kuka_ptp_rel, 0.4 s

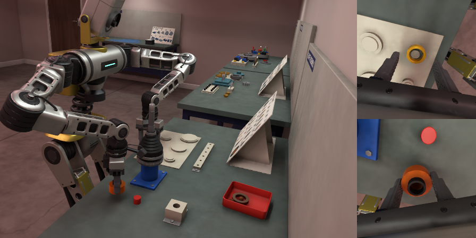R joints 77 69 -110 129 -115 69 36, 296 -258 50, 0 0 -100, 50 -87 0, 53. L joints 89 22 -120 126 -110 67 19, 267 62 60, 0 0 -100, -100 0 0, 66. Torso joints 411. Base. Camera 745 -1009 632, -29 89 -35, 94 33 7

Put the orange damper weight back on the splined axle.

R: PTP_REL {A1 2.41, A2 0.51, A3 1.92, A4 1.74, A5 3.23, A6 2.95, A7 -1.22}
R: GRIP(43.0)
L: PTP_REL {A1 0.00, A2 0.04, A3 -0.01, A4 0.06, A5 -0.05, A6 -0.01, A7 0.03}
